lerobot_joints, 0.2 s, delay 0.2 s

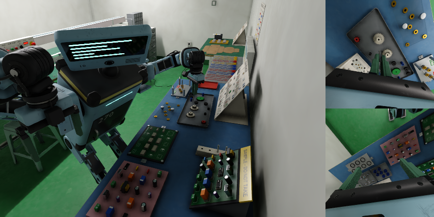R joints 29 123 32 104 130 -105 30, 379 -395 345, 0 0 -100, 0 100 0, 110. L joints 125 88 -72 126 -77 106 -79, 360 415 158, 0 -1 -100, -87 50 0, 6. Torso joints 328. Base. Camera 843 -562 682, -51 69 -51, 81 58 -2
{"right_j1.pos": 29.1, "right_j2.pos": 123.4, "right_j3.pos": 32.2, "right_j4.pos": 103.6, "right_j5.pos": 130.5, "right_j6.pos": -104.7, "right_j7.pos": 29.9, "right_grip.pos": 100, "left_j1.pos": 125.0, "left_j2.pos": 87.8, "left_j3.pos": -71.9, "left_j4.pos": 126.5, "left_j5.pos": -77.1, "left_j6.pos": 106.2, "left_j7.pos": -79.2, "left_grip.pos": 6, "t1.pos": 328.5, "forward.pos": 0.0, "left.pos": 0.0, "turn_left.pos": 0.0}

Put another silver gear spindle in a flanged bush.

{"right_j1.pos": 29.1, "right_j2.pos": 123.4, "right_j3.pos": 32.2, "right_j4.pos": 103.6, "right_j5.pos": 130.4, "right_j6.pos": -104.7, "right_j7.pos": 29.9, "right_grip.pos": 100, "left_j1.pos": 123.7, "left_j2.pos": 105.4, "left_j3.pos": -70.1, "left_j4.pos": 127.1, "left_j5.pos": -77.2, "left_j6.pos": 107.0, "left_j7.pos": -84.3, "left_grip.pos": 0, "t1.pos": 328.5, "forward.pos": -0.1, "left.pos": 0.1, "turn_left.pos": 0.0}
